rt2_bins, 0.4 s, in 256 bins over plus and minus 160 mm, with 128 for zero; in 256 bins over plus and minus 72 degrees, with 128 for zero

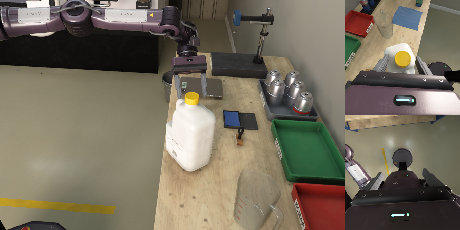R 308 -25 661, 0 0 -100, 0 -100 0, 110. L 740 202 275, 17 -69 -71, -97 -24 0, 74. Camera 714 -591 795, -4 79 -61, 100 7 3

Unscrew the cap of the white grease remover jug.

0 128 129 128 128 128 128 0 129 126 123 128 128 128 109
